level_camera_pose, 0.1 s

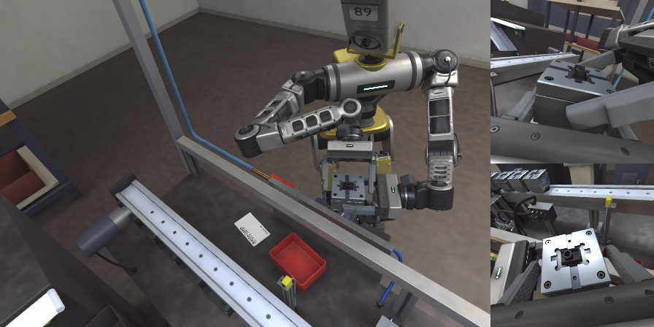R 167 648 509, -17 56 -81, -98 1 21, 101. L 169 673 504, -97 9 21, 21 0 98, 80. Camera 967, -11 71 70, 99 16 0
R542662377483556419402501521101 L542668376403509521521500598080

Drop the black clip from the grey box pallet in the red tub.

R542659378483557419402501521101 L542667376403508521521500598070
